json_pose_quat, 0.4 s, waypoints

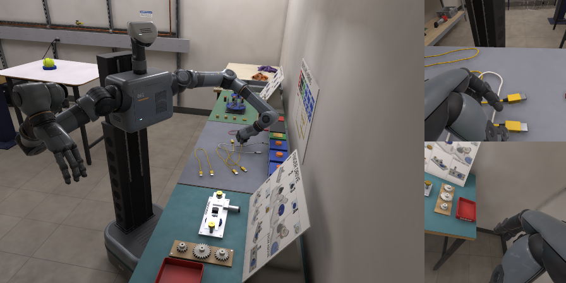R 370 -526 316, 0 0 -100, 100 0 0, 96, tips 17 -13 122, 29 106 123, 6 107 125, -18 107 121. L 367 440 43, -34 37 -86, 57 81 12, 11, tips 17 -27 124, 25 -66 125, 6 -44 75, -13 -41 67. Base. Camera 1128 -827 789, -54 70 -46, 78 63 4
{"right": {"position": [0.370, -0.526, 0.316], "rotation": [0.000, -0.707, -0.707, 0.000], "gripper": 0.096, "thumb": [0.017, -0.013, 0.122], "index": [0.029, 0.106, 0.123], "middle": [0.006, 0.107, 0.125], "ring": [-0.018, 0.107, 0.121]}, "left": {"position": [0.367, 0.440, 0.043], "rotation": [0.225, -0.275, -0.926, -0.131], "gripper": 0.011, "thumb": [0.017, -0.027, 0.124], "index": [0.025, -0.066, 0.125], "middle": [0.006, -0.044, 0.075], "ring": [-0.013, -0.041, 0.067]}, "base": [0.000, 0.000, 0.000]}

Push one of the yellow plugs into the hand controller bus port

{"right": {"position": [0.370, -0.525, 0.315]}, "left": {"position": [0.358, 0.449, 0.024], "rotation": [0.220, -0.308, -0.915, -0.140], "ring": [-0.013, -0.041, 0.066]}}
